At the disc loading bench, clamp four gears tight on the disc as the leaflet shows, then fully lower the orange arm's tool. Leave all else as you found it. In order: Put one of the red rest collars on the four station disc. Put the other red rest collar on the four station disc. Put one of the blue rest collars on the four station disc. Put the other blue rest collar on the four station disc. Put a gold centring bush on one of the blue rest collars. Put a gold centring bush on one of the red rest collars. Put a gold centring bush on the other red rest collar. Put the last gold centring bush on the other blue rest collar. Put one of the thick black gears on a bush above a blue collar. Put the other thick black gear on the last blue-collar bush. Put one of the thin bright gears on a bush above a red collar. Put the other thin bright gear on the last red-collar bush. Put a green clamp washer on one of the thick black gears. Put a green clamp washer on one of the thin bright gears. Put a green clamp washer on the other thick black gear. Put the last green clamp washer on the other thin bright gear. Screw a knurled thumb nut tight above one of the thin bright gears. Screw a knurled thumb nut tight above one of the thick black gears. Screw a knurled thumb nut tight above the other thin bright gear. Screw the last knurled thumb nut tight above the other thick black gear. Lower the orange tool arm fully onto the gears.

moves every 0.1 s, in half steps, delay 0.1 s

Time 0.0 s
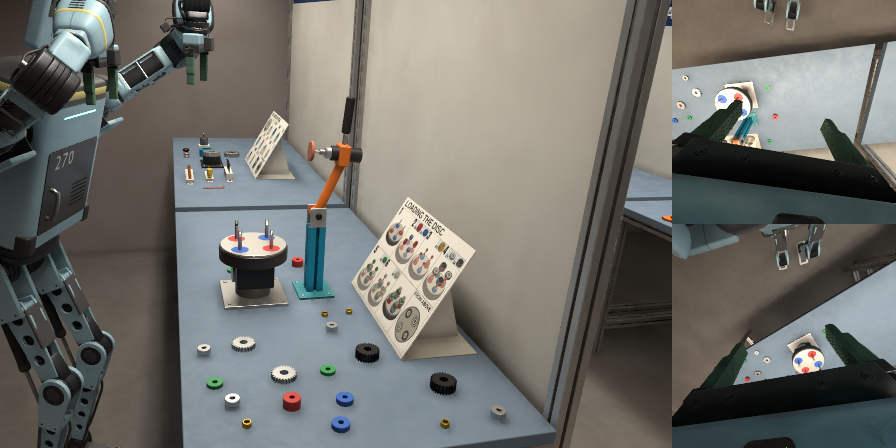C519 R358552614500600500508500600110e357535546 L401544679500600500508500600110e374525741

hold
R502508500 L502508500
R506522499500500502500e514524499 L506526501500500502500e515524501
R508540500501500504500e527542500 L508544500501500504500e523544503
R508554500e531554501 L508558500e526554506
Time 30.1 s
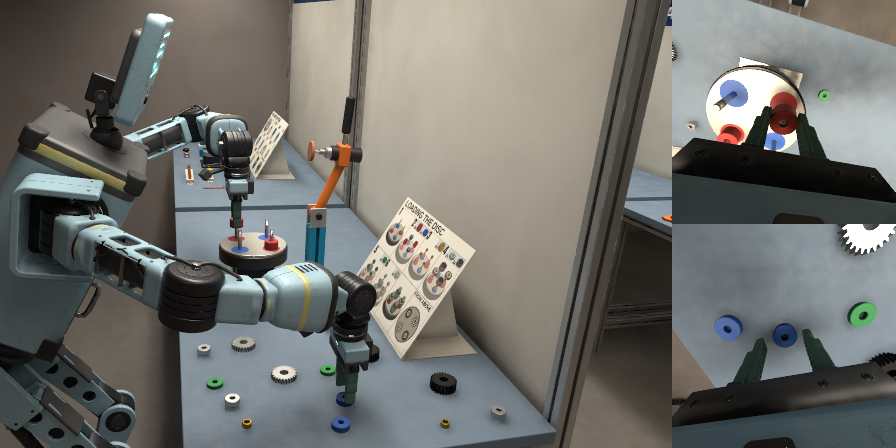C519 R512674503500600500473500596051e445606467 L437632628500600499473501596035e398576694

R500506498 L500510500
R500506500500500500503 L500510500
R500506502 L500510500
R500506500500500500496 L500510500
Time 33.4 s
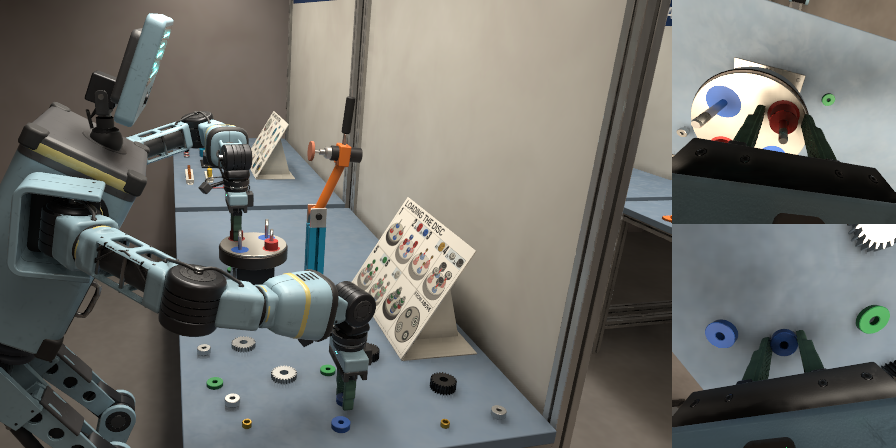C519 R512679503500600500473500596035e445608467 L437640628500600499473500596052e399581695

L500498500
L500486500
L498470500
L500452500
L499436502
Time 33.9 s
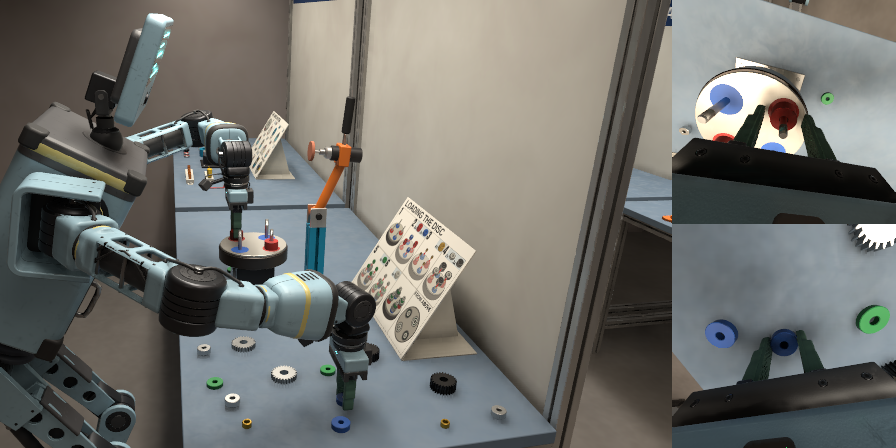C519 R512679503500600500473500596035e445608467 L437637628500600499473501596052e398579695

L492424510
L483424524e468464514
L468444547
L456470566
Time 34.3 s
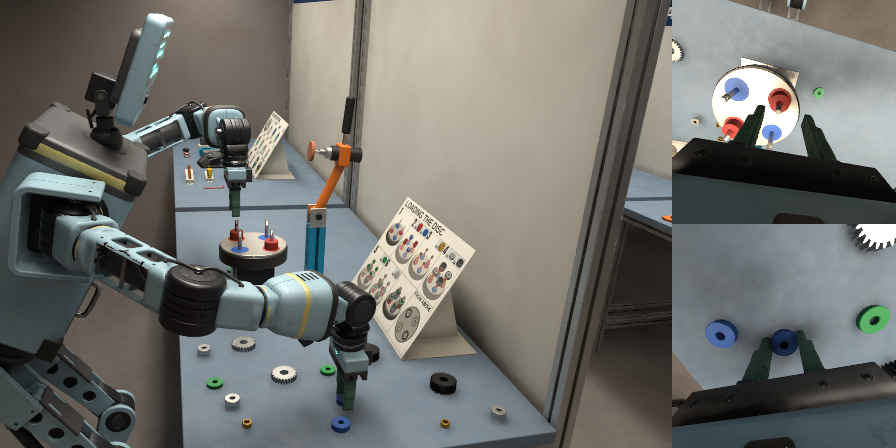C519 R512679503500600500473500596035e445608467 L435622630500600499473501596052e394573696

L450488575
L450494575
L452496575e422516543
L452496575
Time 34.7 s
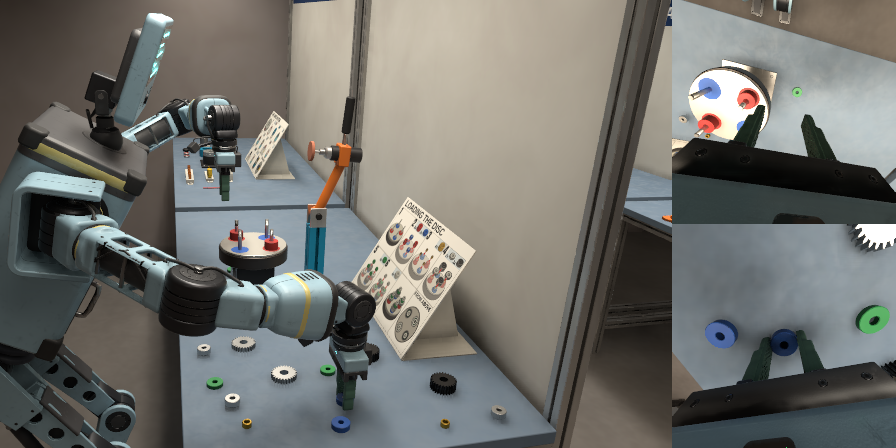C519 R512679503500600500473500596035e445608468 L425617645500600499473501596052e379575707

L452498575
L452500575
L452502577502500501500
L452500575e418524519
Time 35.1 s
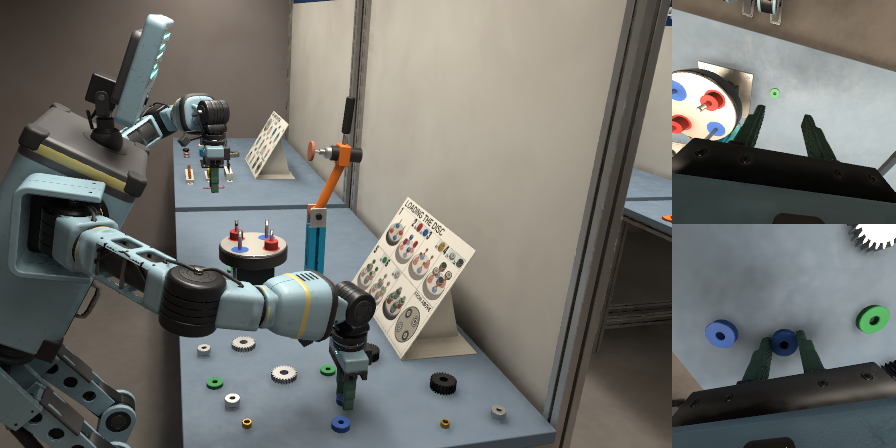C519 R512679503500600500473500596035e445609467 L415617662500600499473501596052e361580715

L458498565
L465498553
L474500539
L482498529
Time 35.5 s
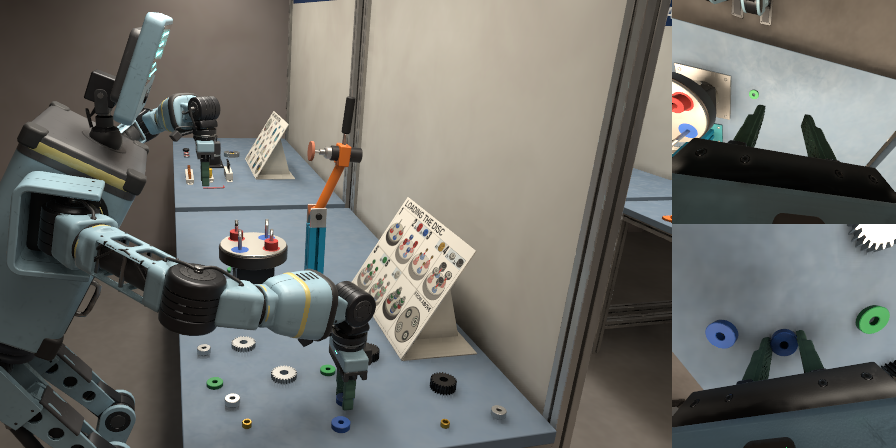C519 R511679503500600500473500596035e445608468 L406617676500600500474500596052e346586718

L491498514
L497500505
hold
hold
R500484500
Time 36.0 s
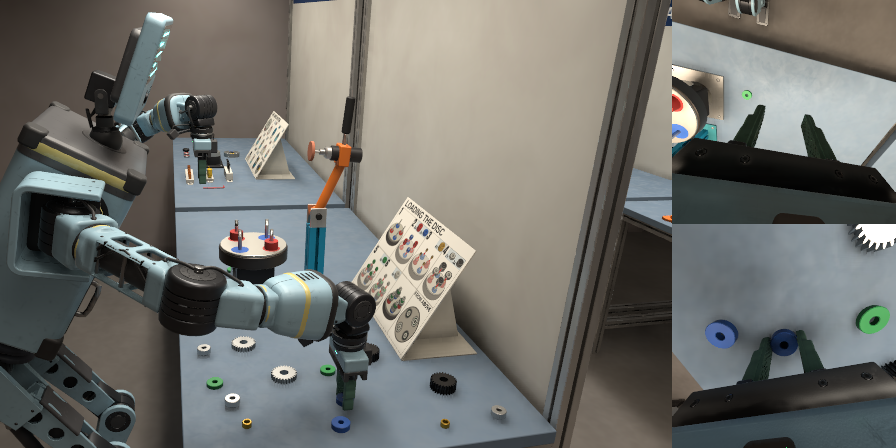C519 R512679503500600500473500596035e445608468 L403617680500600500474500596052e342588718

R500466502
R497446505
R494434512
R487424526
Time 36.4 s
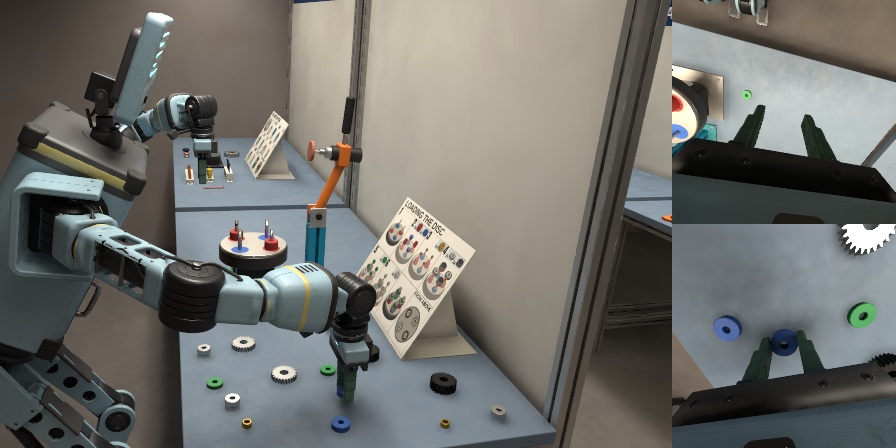C519 R511673504500600500473500596035e444606467 L403617680500600500473500596052e342587718

R480424539
R476432555
R473442568
R469452577
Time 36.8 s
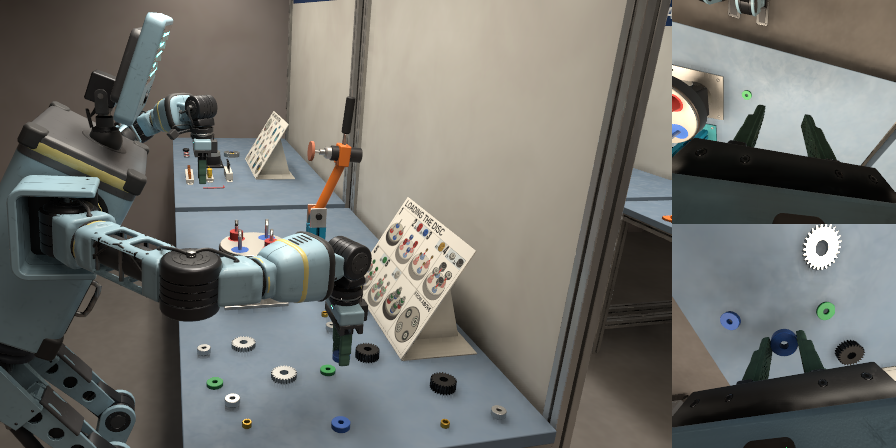C519 R508657511500600500473500596035e445600467 L403617680500600500473500596052e342587718

R467458580
R465462578
R465464578e517480531
R467464578
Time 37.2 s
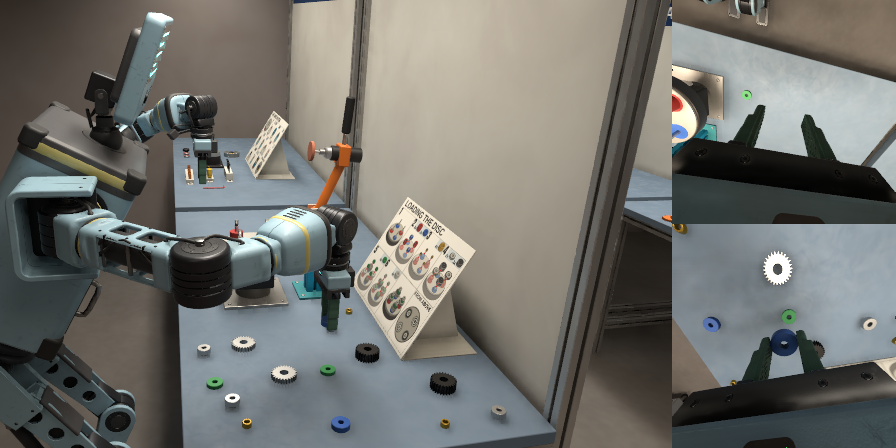C519 R501647528500600500473500596035e448597472 L403617680500600500473500596052e342587718

R469464577
R467464578
R467466578
R467466578
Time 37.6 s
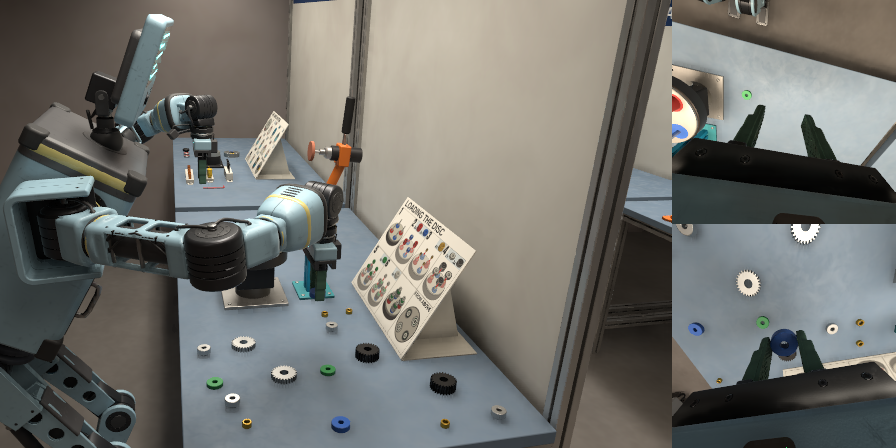C519 R494639545500600500473500596035e453593480 L403617680500600500473500596052e342588718

R467464578
R465464578
R465464578e512472559
R465464580
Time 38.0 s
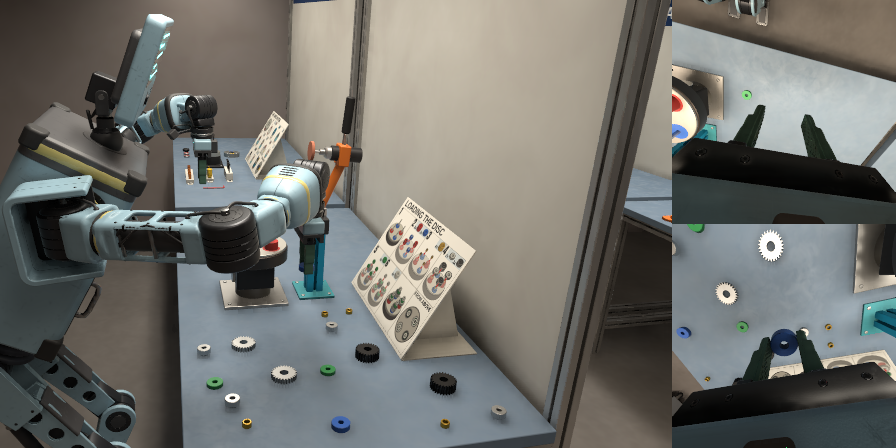C519 R487632562500600500473500596035e456590492 L403617680500600500473500596052e342588718

R468464581
R468470581
R468474583
R468480581
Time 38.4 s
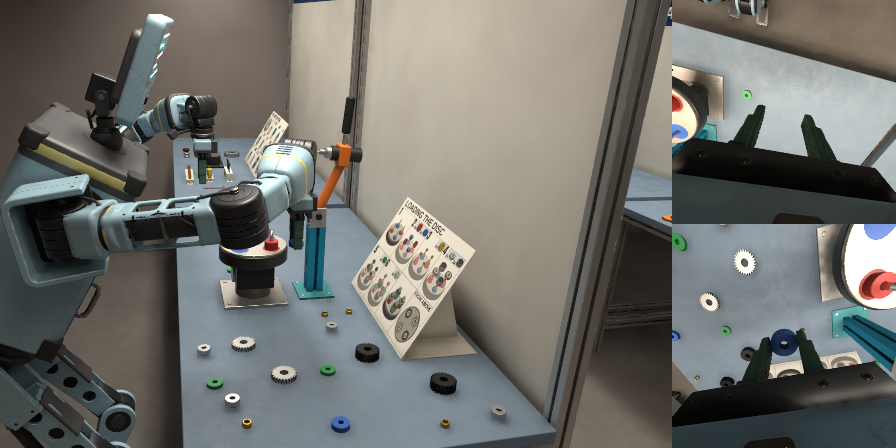C519 R479624580500600500473500596035e458584507 L403617680500600500473500596052e342588718

R466484582
R466490582
R465496586
R463500587
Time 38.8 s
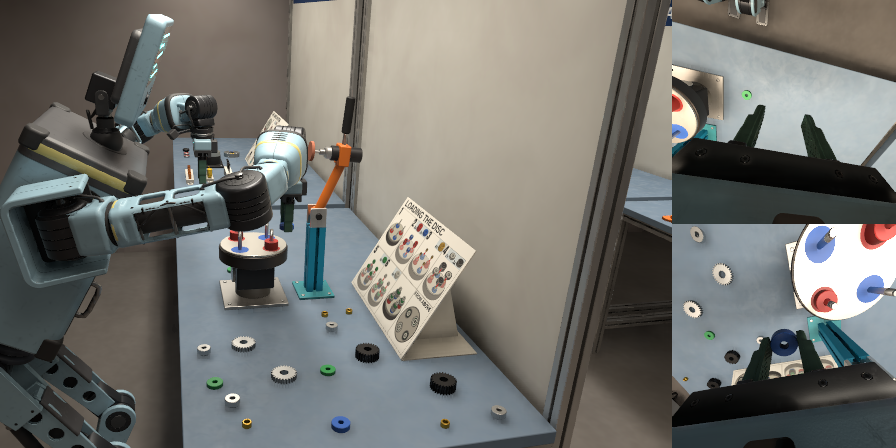C519 R472621598500600500473500596035e458581524 L403617680500600500473500596052e342588718

R461504587
R461506587
R460506585
R466506574
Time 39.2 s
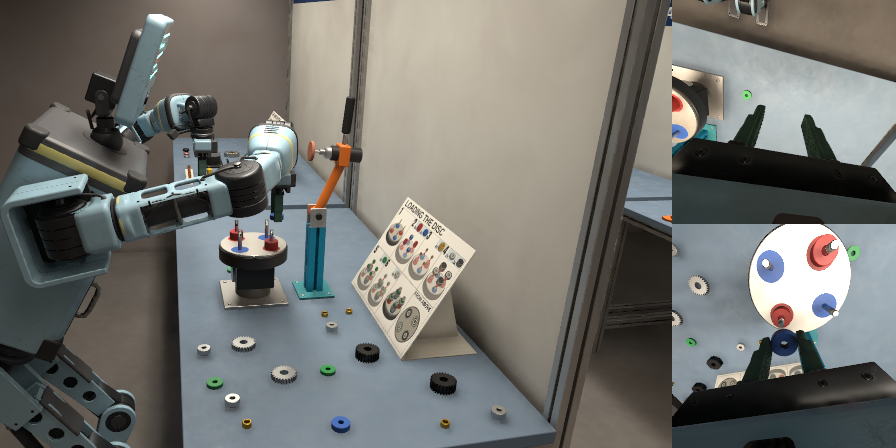C519 R464621617500600500473500596035e453581542 L403617680500600500473500596052e342588718

R473504562
R482502545
R485500532
R492500516
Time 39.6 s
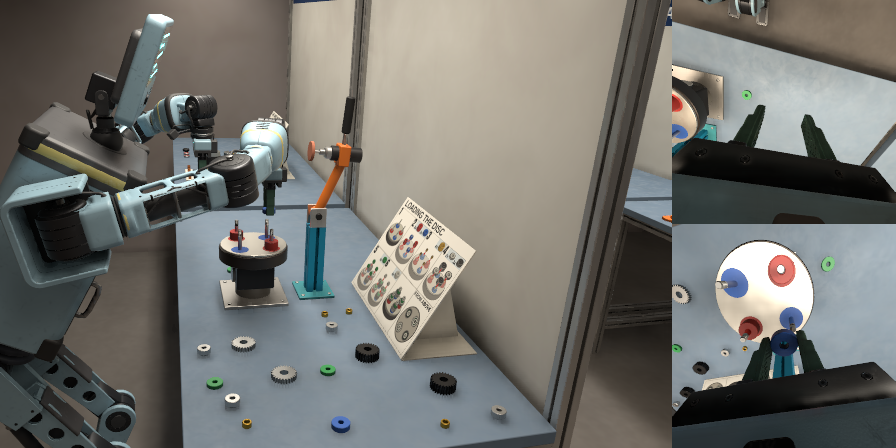C519 R458622630500600500473500596035e447581555 L403617680500600500473500596052e342588718

hold
hold
hold
R500502500
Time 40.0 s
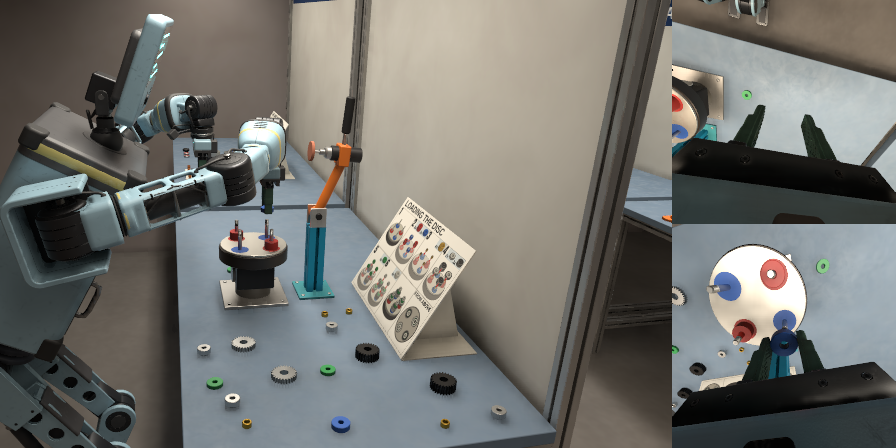C519 R457622632500600500473500596035e446581557 L403617680500600500473500596052e342588718

R500508500
R500512502
R500512502
R498512500
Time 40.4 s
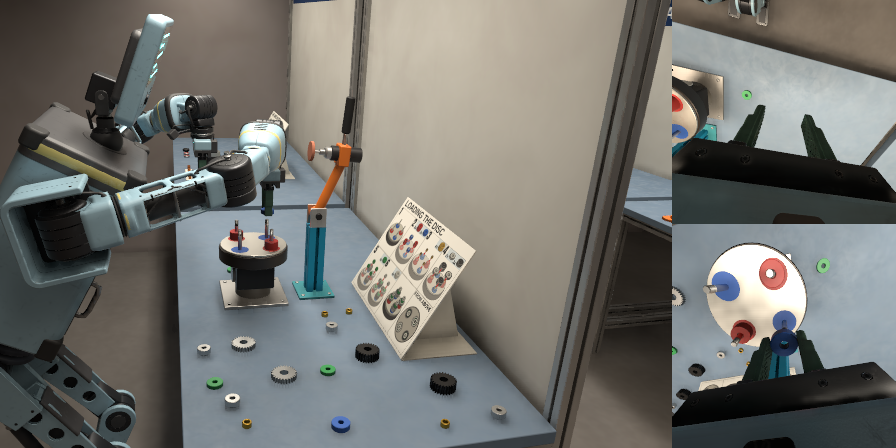C519 R457624633500600500473500596035e446582557 L403617680500600500473500596052e342588718

R498510500
R500510500
R500512500
R500512500
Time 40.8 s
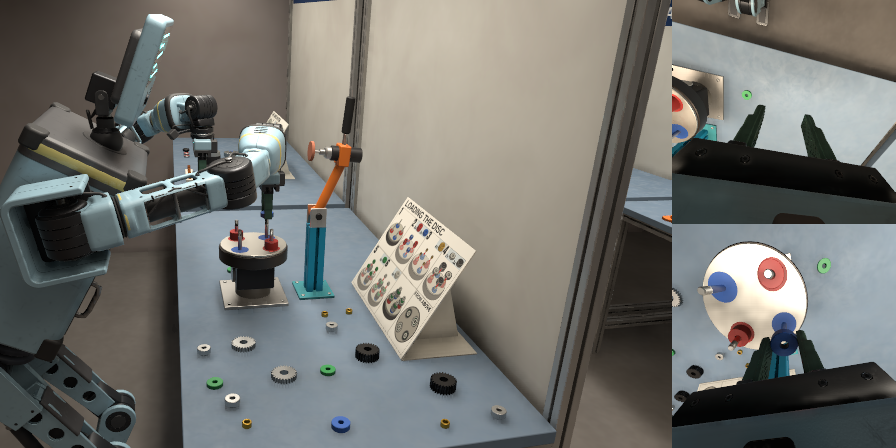C519 R457626633500600500473500596035e446583557 L403617680500600500473500596052e342588718

hold
R500504500
R500504500
R500504500
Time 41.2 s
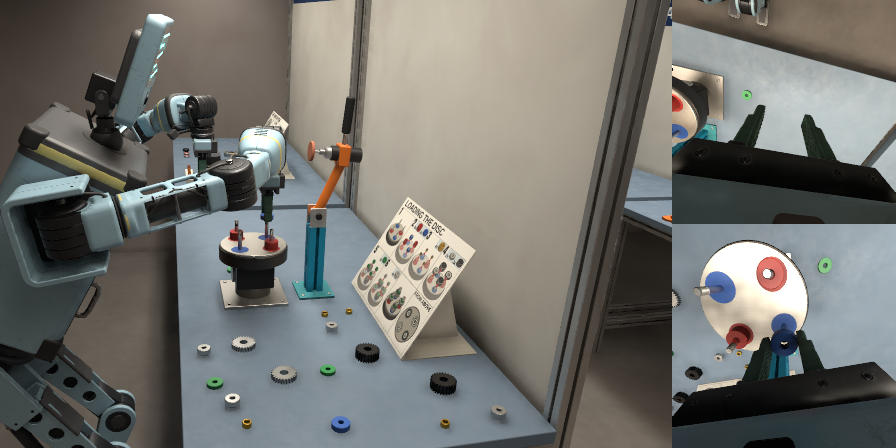C519 R457628633500600500473500596035e446584557 L403617680500600500473500596052e342588718

R502504500
R500506500
R500510500
R500512500
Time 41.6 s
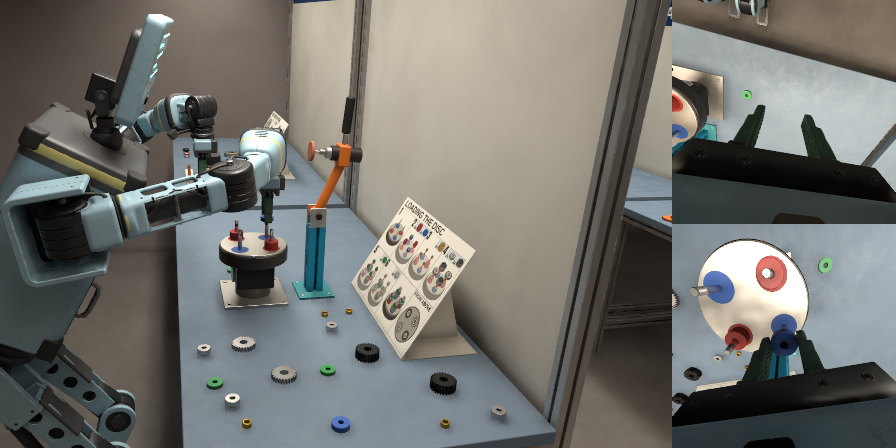C519 R457629633500600500473500596035e447584557 L403617680500600500473500596052e342588718

R500512500
R500510500e500498500
R500510500
R500510500
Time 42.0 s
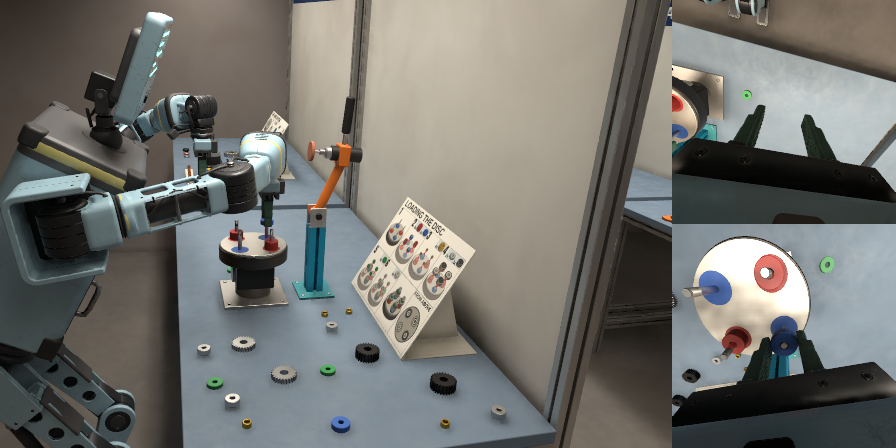C519 R457631633500600500473500596035e447585557 L403616680500600500473500596052e342587718

R500514500
R500508500
R498508500
R500510500
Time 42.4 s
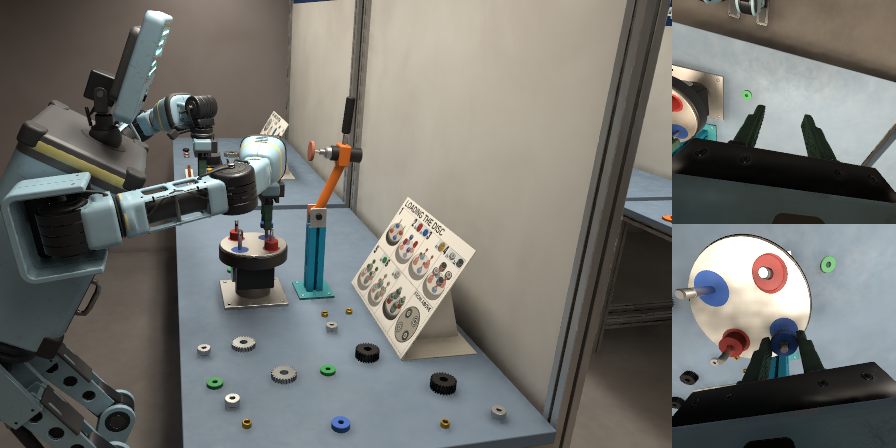C519 R457634633500600500473500596035e447586557 L403617680500600500473500596052e342587718

R500510500
R500512500
R500512500
R500510500
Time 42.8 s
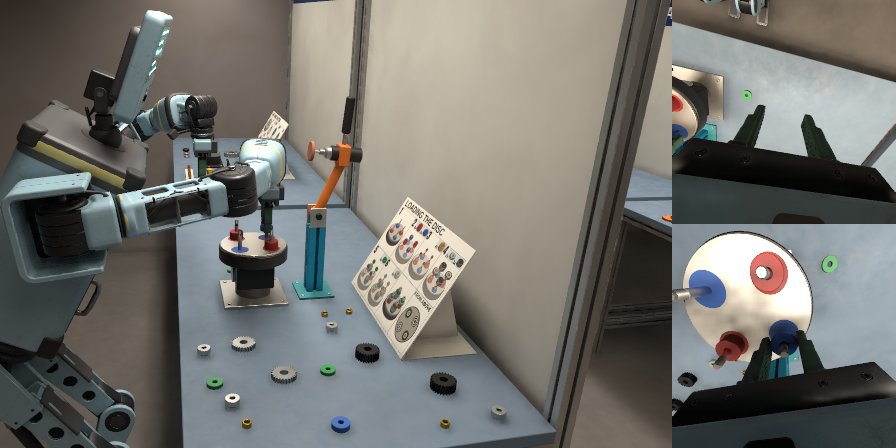C519 R457636633500600500473500596035e447587556 L403617680500600500473500596052e342587718

R500508500
R500510500
R500510500
R502510500
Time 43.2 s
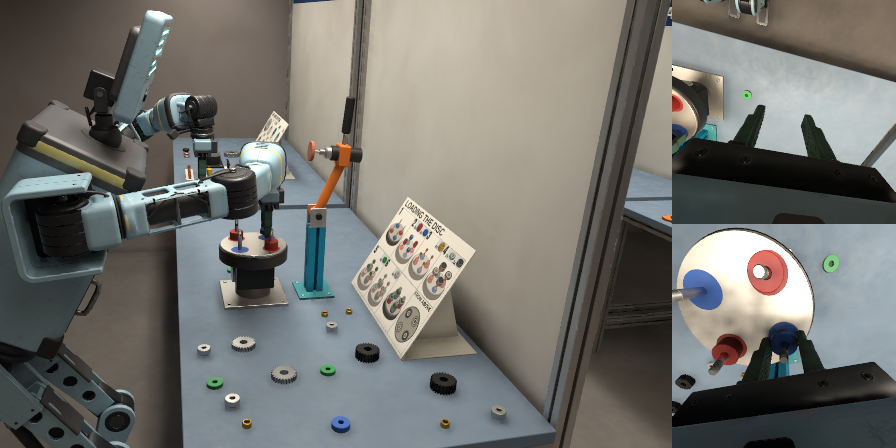C519 R457639633500600500473500596035e448589556 L403617680500600500473500596052e342587718

R502510500
R500510500
R500506500
R500504500
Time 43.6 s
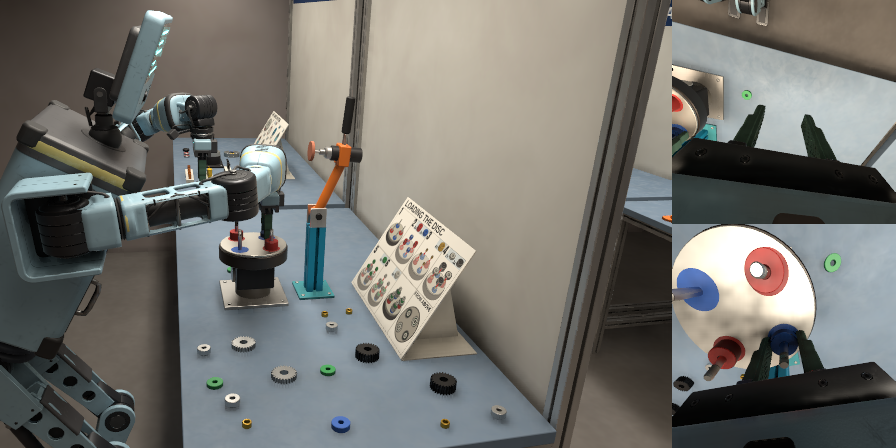C519 R457641633500600500473500596035e448590556 L403617680500600500473500596052e342587718

hold
R500502500
R500502500
R500504500
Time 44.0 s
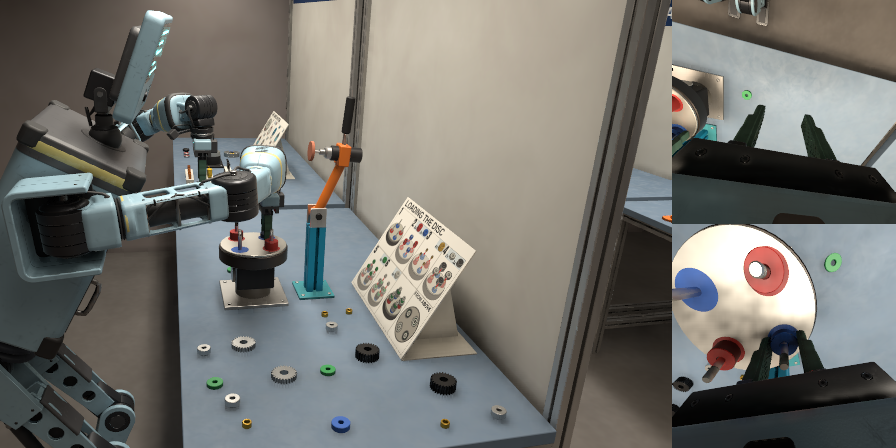C519 R457641633500600500473500596035e448590556 L403617680500600500473500596052e342587718

hold
R500502500
hold
R500504500
hold
hold
R500500500
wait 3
R500500500500500500517
hold
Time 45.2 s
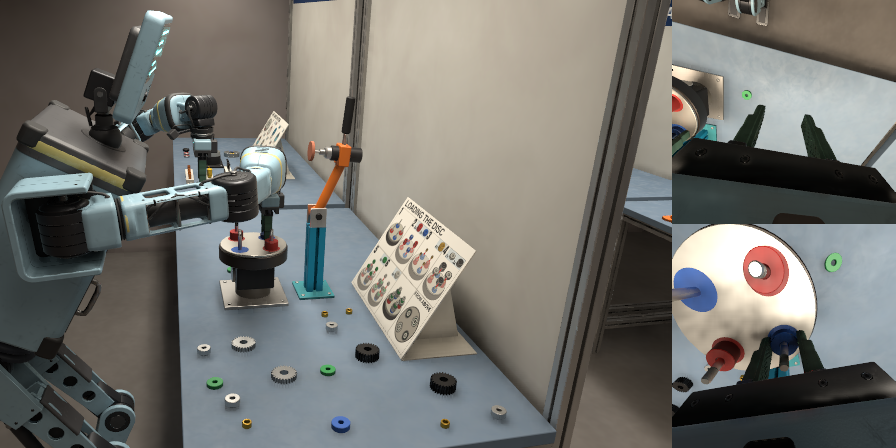C519 R457641633500600500473500596035e448590556 L403617680500600500473500596052e342587718

hold
hold
R500496500
R500482500
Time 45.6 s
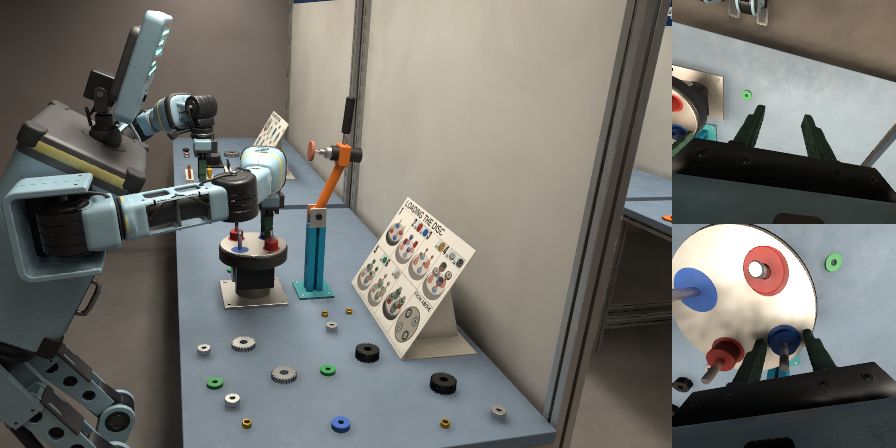C519 R457641633500600500473500596052e448590556 L403617680500600500473500596052e342587718

R500464500
R500444500
R502432491
R508430471
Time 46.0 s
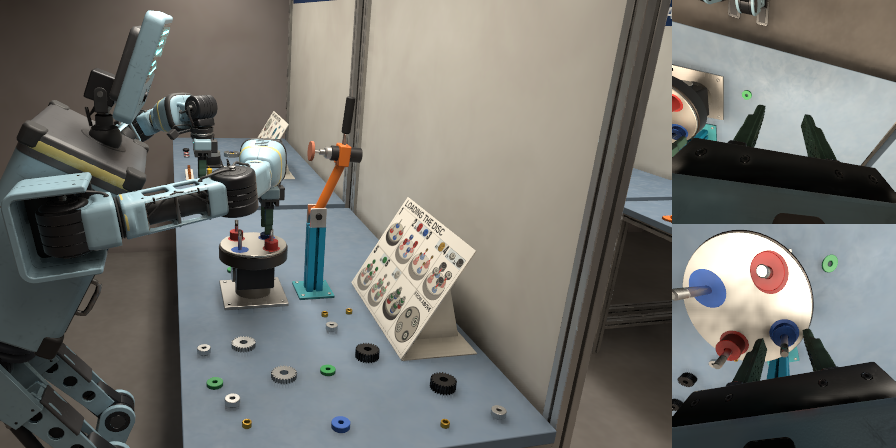C519 R457634633500600500473500596052e447586556 L403617680500600500473500596052e342587718

R517442451
R527470430
R532492419
R533500414
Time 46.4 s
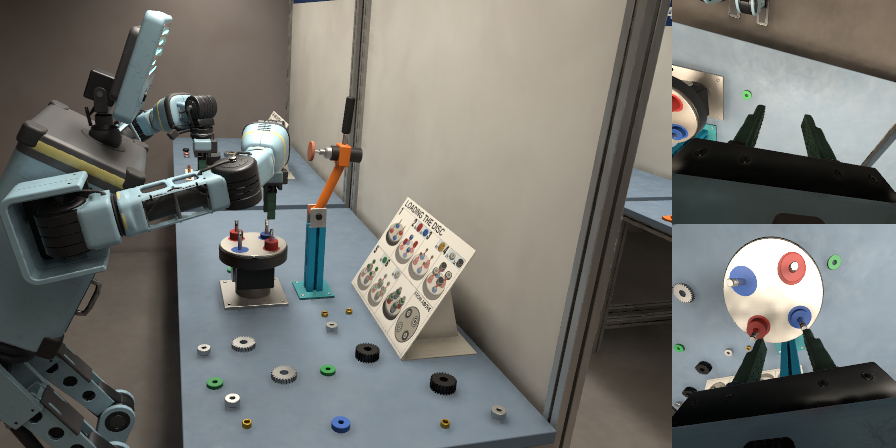C519 R460622623500600500473500596052e451581547 L403617680500600500473500596052e342587718

R531502413500504500500
R529504413500506500500
R529504413498506500500
R531506413498506500500
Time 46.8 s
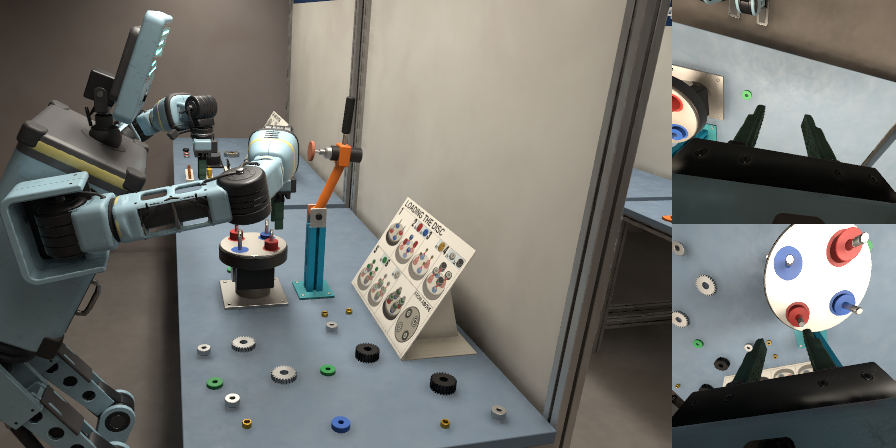C519 R467623604501600501475499597052e457582529 L403617680500600500473500596052e342587718

R531510413499506502500
R531514413500506502500
R531516415500506500504e498506420
R534518416498506500500
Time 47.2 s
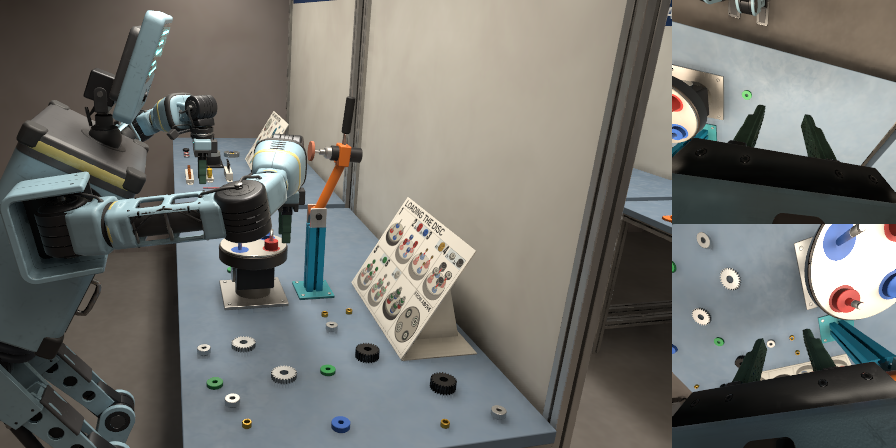C519 R474625585500600501480499598052e459585511 L403617680500600500473500596052e342587718

R532520419498506500500
R530524417500508500497
R530520417500508500500
R531522415500506500500
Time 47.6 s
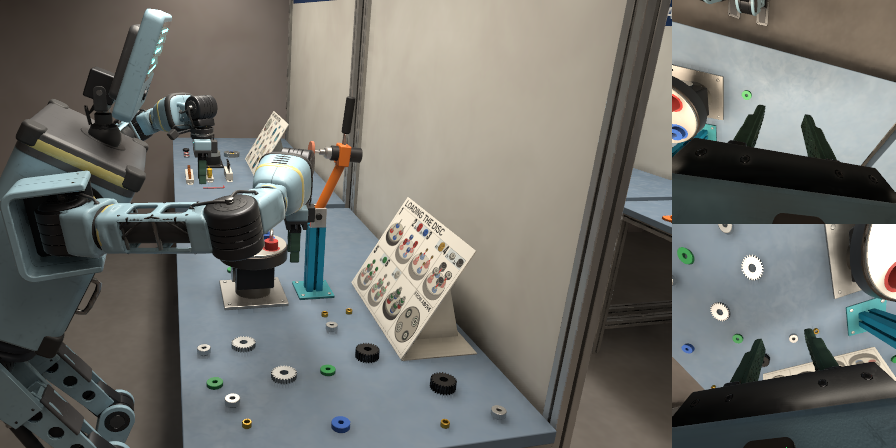C519 R480629567500600500485500599054e457587495 L403617680500600500473500596052e341586718

R532522417500506500500
R530522417500506500500
R529522415498506500500
R531522415498506500500
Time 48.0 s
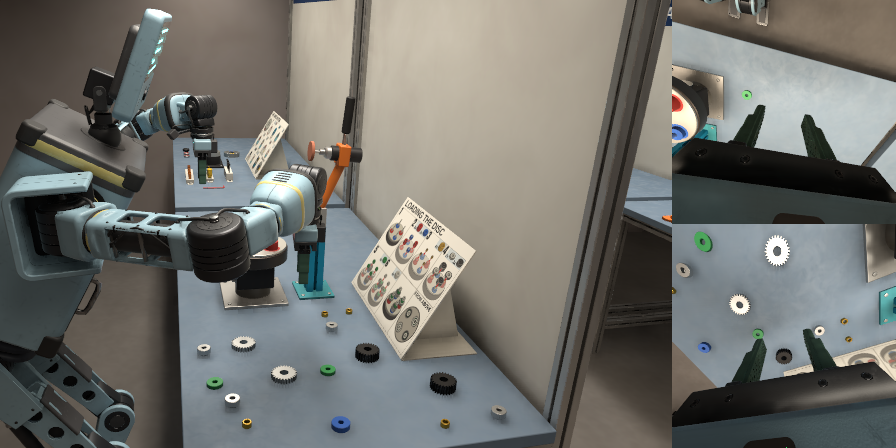C519 R487634549500600501489499599053e452591480 L403617680500600500473500596052e341586718

R531522415500506500500
R531522415500508500500
R531522415500508498504e473504457
R530522417500506500500
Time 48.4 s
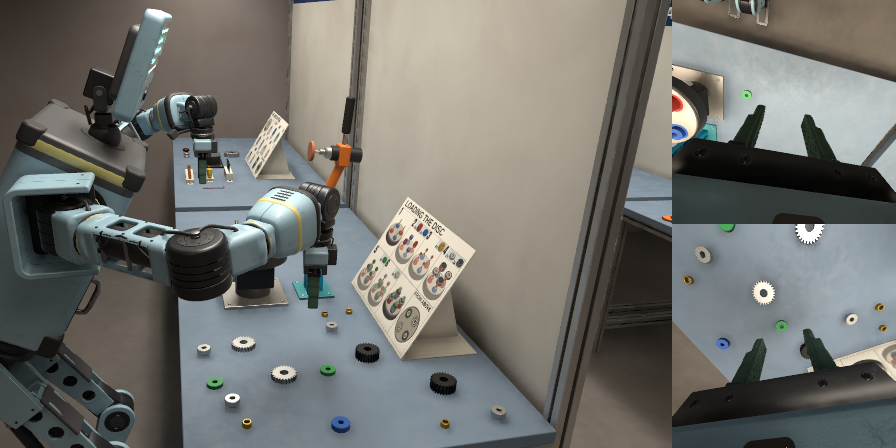C519 R493639530500600500494500600053e446594469 L403617680500600500473500596052e341586718

R529522415500506500497
R531522415500506500500
R531522415498506500500
R531522415498506499500
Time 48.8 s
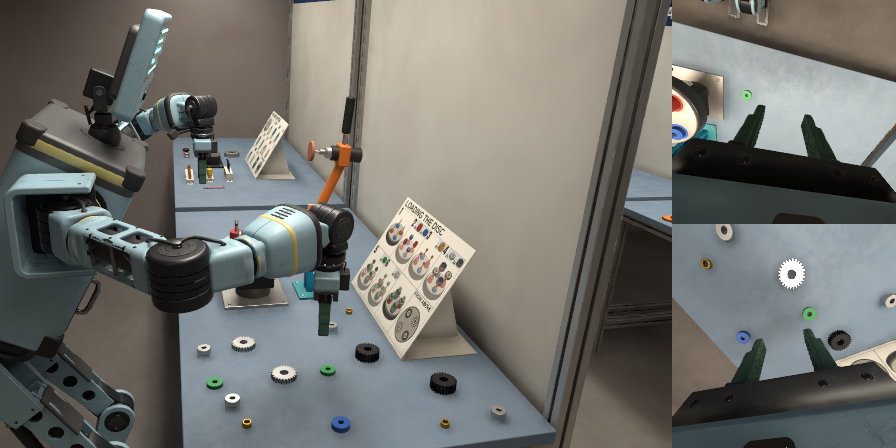C519 R500644511500600501499499600054e441596462 L403617680500600500473500596052e341586718

R530524417500506498500
R531524421
R528534426500502500500
R523556439
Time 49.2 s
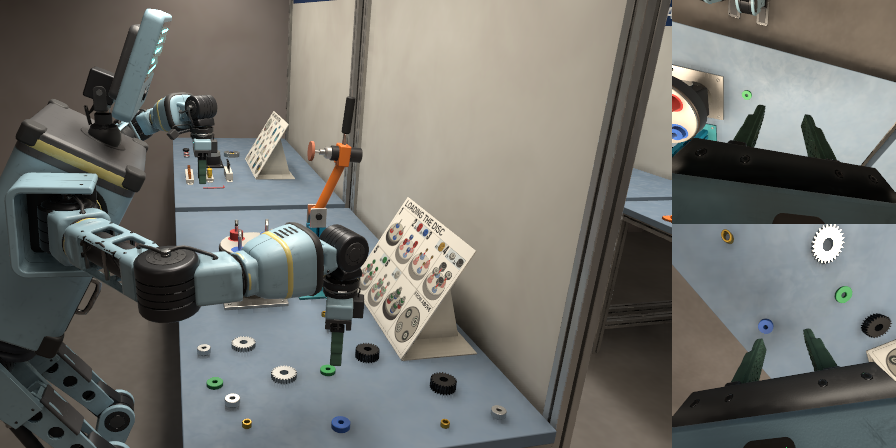C519 R506649493500600500503500600054e438598458 L403617680500600500473500596052e341586718

R515568458
R505568478
R501558494e500512500
R500544500
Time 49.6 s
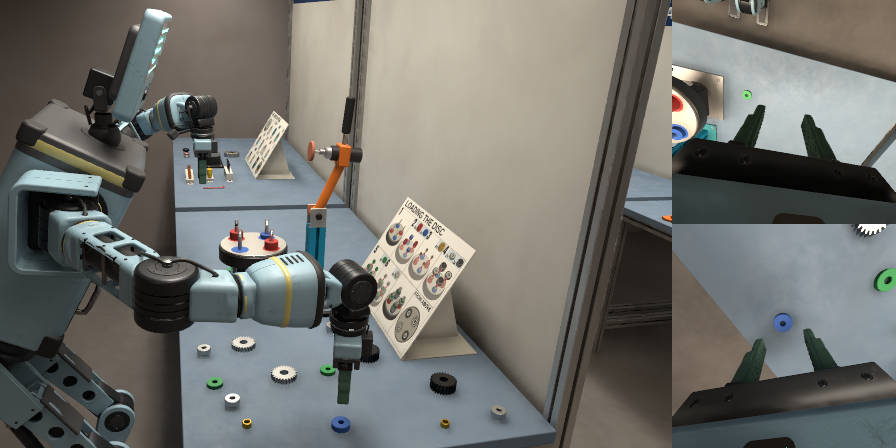C519 R509662484500600500503500600054e437602457 L403617680500600500473500596052e341586718

R500526502
R500514500
hold
hold
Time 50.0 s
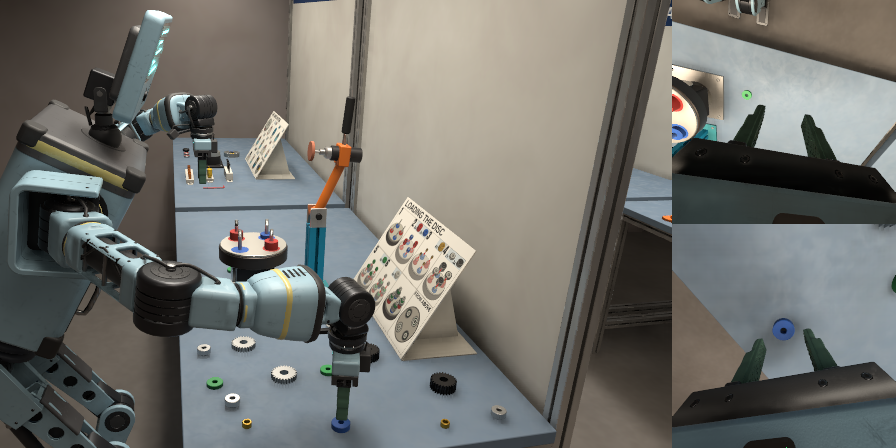C519 R509669484500600500503500600054e437603458 L403617680500600500473500596052e341587718

hold
R500506502500500500503e500514498 Le504512501
R499514502500500500496
R498524500
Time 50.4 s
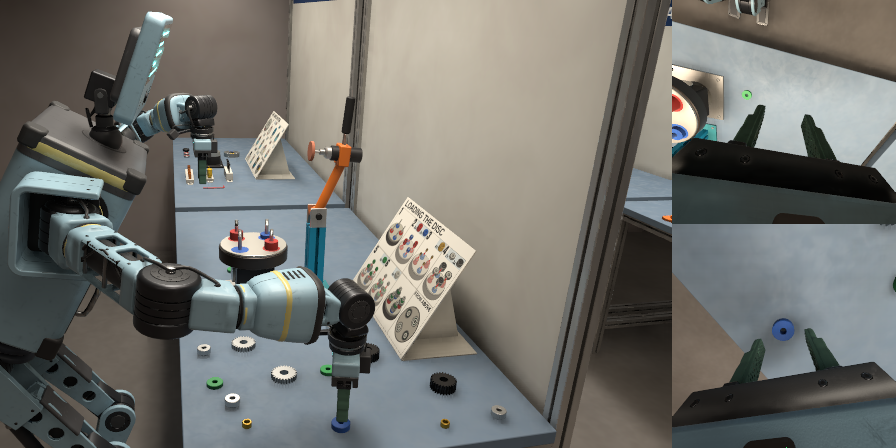C519 R509670484500600500503500600057e437604458 L403617680500600500473500596052e342587718

R500526498500500500496
R498534499
R498530500
R500522500
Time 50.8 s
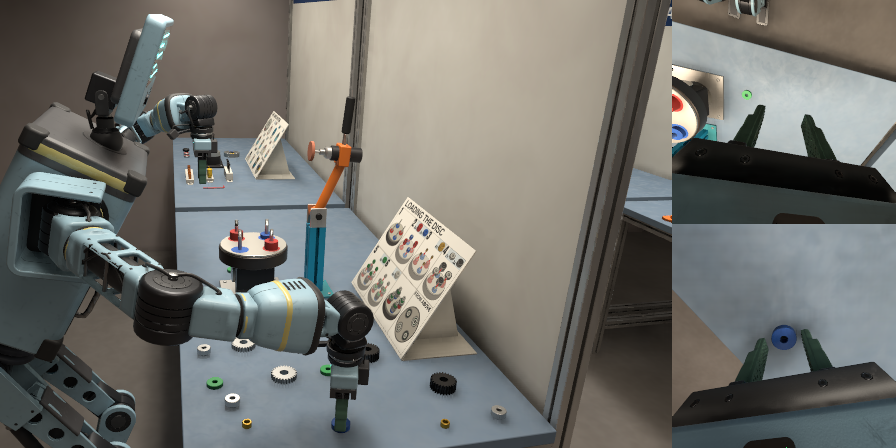C519 R509676484500600500503500600047e438607458 L403617680500600500473500596052e342588718

R500518500
hold
hold
R500500498500500498493
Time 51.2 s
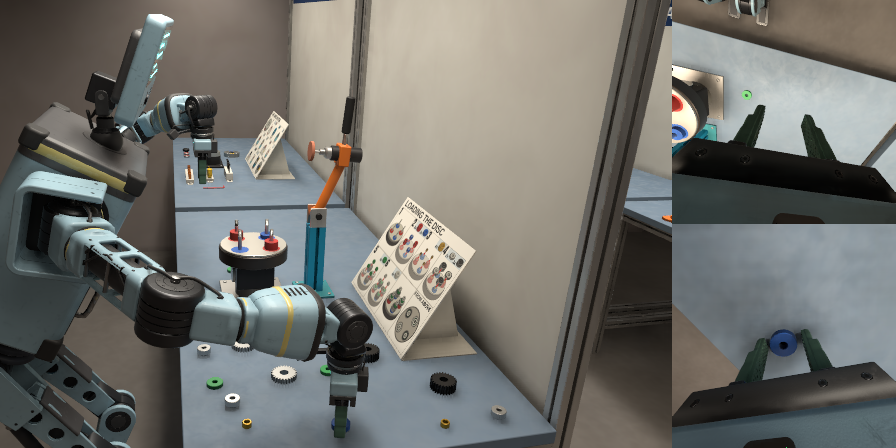C519 R509679484500600500503500600047e438608459 L403617680500600500473500596052e342588718

hold
R500500500500500500500
hold
hold
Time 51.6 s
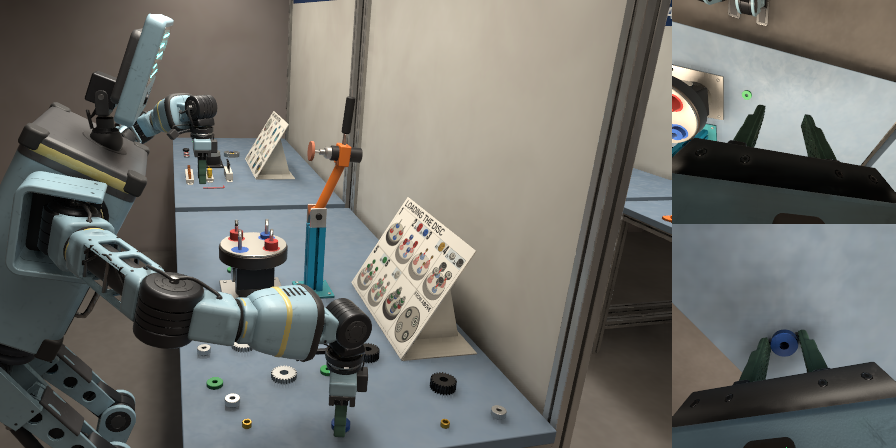C519 R509679484500600500503500600040e438608458 L403617680500600500473500596052e342588718

R500500500500500500460
hold
hold
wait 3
R502484500
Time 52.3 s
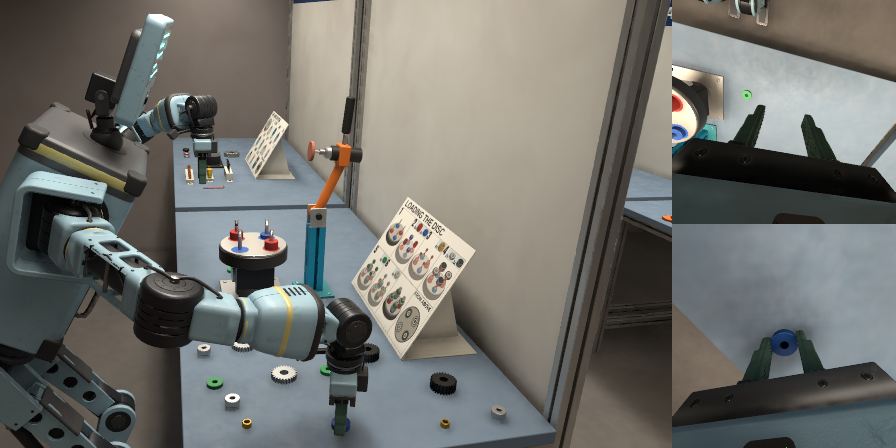C519 R509679484500600500503500600034e438608458 L403617680500600500473500596052e342588718

R502464500
R497444505
R491432512
R486424526
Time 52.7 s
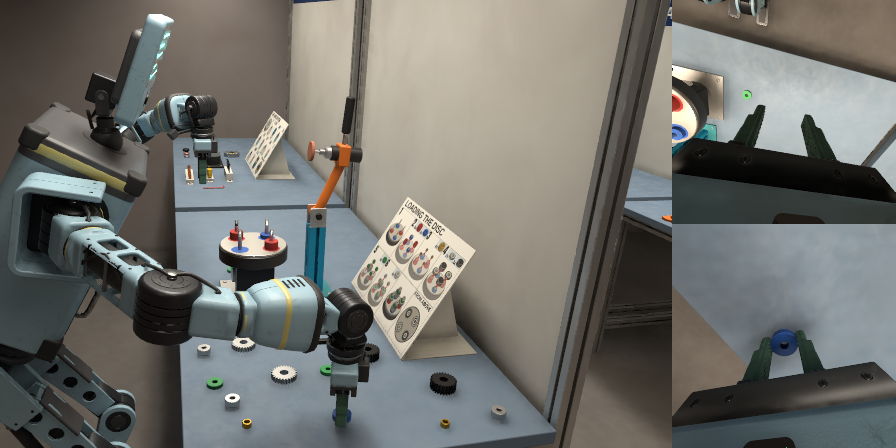C519 R509672484500600500503500600034e437606457 L403617680500600500473500596052e342588718

R479428540500498500500
R470436556500496502500
R464446566500494502500
R459456571500494500500e505482503
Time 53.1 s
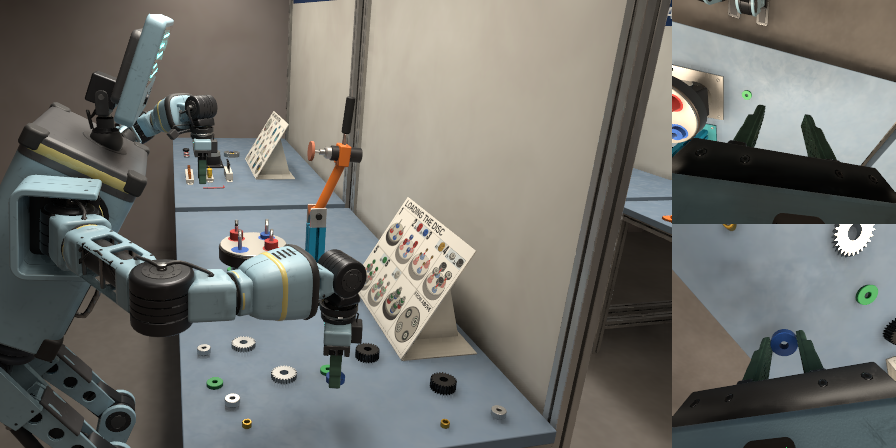C519 R504657492500600500501500600034e436602456 L403617680500600500473500596052e342588718

R458462576500494500500
R458468576500494502500
R461470577500492502500
R461472577500492502500
